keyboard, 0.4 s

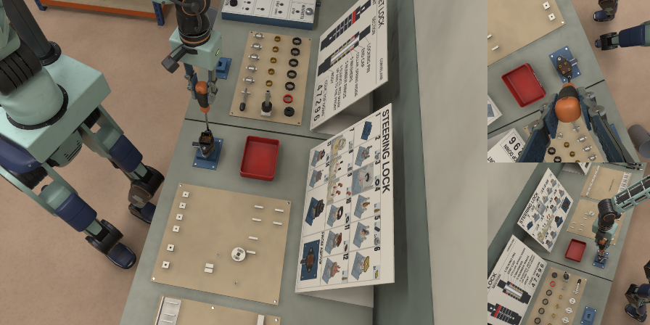R -100 723 600, 0 100 0, -93 0 36, 31. Base. Camera 1768, 0 87 49, 100 0 0

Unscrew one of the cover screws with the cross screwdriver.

> a1 w1 q50 x9
